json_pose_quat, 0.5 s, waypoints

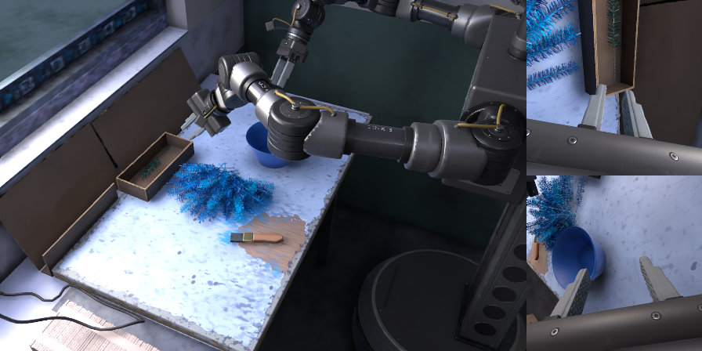R 641 -45 145, 16 62 -76, 60 -68 -43, 65. L 780 224 110, 64 7 -77, 75 -26 60, 22. Camera 150 1142 955, 30 -67 -68, -91 -41 0
{"right": {"position": [0.641, -0.045, 0.145], "rotation": [0.292, -0.898, -0.274, -0.180], "gripper": 0.065}, "left": {"position": [0.780, 0.224, 0.110], "rotation": [0.181, 0.739, 0.580, 0.290], "gripper": 0.022}}

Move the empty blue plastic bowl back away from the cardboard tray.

{"right": {"position": [0.650, -0.072, 0.158], "rotation": [0.292, -0.899, -0.273, -0.180], "gripper": 0.085}, "left": {"position": [0.697, 0.219, 0.127], "rotation": [0.195, 0.842, 0.428, 0.264], "gripper": 0.028}}
